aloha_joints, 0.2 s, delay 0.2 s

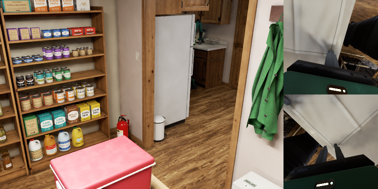R joints -4 25 12 123 -9 33 -39, 406 -112 68, 0 0 -100, 87 -49 0, 28. L joints 5 31 19 126 -24 26 -57, 400 122 29, 0 0 -100, -100 0 0, 0. Torso joints 706. Base. Camera -3792 -3945 944, 53 77 -34, 82 -57 -1
[0.080, 0.544, 0.338, 2.198, -0.412, 0.453, -0.986, 0.00, -0.065, 0.433, 0.203, 2.155, -0.158, 0.568, -0.676, 0.25, 0.706, 0.000, 0.000, 0.000]

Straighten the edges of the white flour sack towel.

[0.115, 0.541, 0.338, 2.205, -0.415, 0.449, -1.018, 0.03, -0.014, 0.441, 0.270, 2.156, -0.202, 0.566, -0.880, 0.25, 0.706, 0.000, 0.000, 0.000]
